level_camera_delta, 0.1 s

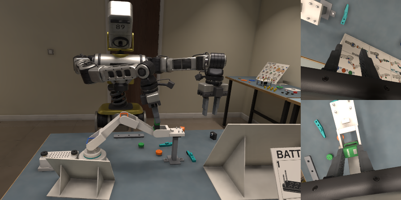R 39 310 775, 25 97 4, 13 0 -99, 27. L 256 275 783, 0 100 0, 95 0 32, 37. Base. Camera 513, 1 28 96, 100 -4 0

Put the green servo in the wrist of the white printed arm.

R500506500499499500473 L500500500 B500500500
